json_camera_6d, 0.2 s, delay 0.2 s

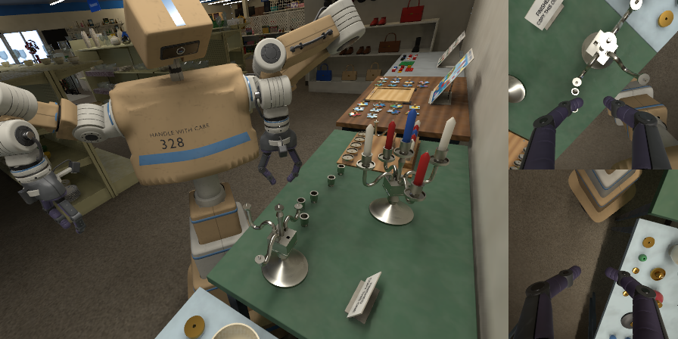R -443 137 597, 13 84 52, 91 11 -40, 36, tips 0 -27 146, 0 26 146. L 75 25 674, 13 84 53, -99 16 -2, 30, tips 0 24 146, 0 -23 146. Base. Camera 637, -12 -84 -53
{"right": {"position": [-0.443, 0.137, 0.597], "rotation": [0.394, -0.527, 0.753, 0.910, 0.111, -0.399], "gripper": 0.036, "thumb": [0.000, -0.027, 0.146], "index": [0.000, 0.026, 0.146]}, "left": {"position": [0.075, 0.025, 0.674], "rotation": [0.106, 0.517, -0.850, -0.986, 0.164, -0.023], "gripper": 0.030, "thumb": [0.000, 0.024, 0.146], "index": [0.000, -0.023, 0.146]}, "base": [0.000, 0.000, 0.000]}

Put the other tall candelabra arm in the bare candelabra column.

{"right": {"position": [-0.445, 0.139, 0.596], "rotation": [0.394, -0.527, 0.753, 0.910, 0.111, -0.399], "gripper": 0.036, "thumb": [0.000, -0.027, 0.146], "index": [0.000, 0.027, 0.146]}, "left": {"position": [0.073, 0.025, 0.673], "rotation": [0.104, 0.517, -0.850, -0.986, 0.163, -0.022], "gripper": 0.030, "thumb": [0.000, 0.024, 0.146], "index": [0.000, -0.023, 0.146]}, "base": [-0.005, 0.010, 0.009]}
